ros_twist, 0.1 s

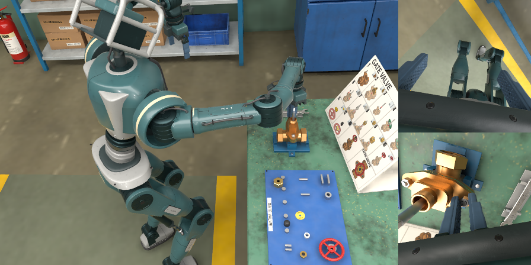R 549 -250 96, -11 -15 -98, 16 97 -17, 14. L 314 161 287, 0 0 -100, 0 -100 0, 110. Base. Camera -250 -1054 1196, 31 62 -72, 84 -53 -9

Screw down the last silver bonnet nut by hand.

right_twist: {linear: {x: 0.000, y: 0.000, z: 0.000}, angular: {x: -0.08, y: -0.16, z: -1.05}}
right_gripper: {position: 0.009}
left_twist: {linear: {x: 0.000, y: 0.000, z: 0.000}, angular: {x: 0.00, y: 0.00, z: 0.00}}
left_gripper: {position: 0.110}
cmd_vel: {linear: {x: 0.000, y: 0.000}, angular: {z: 0.00}}
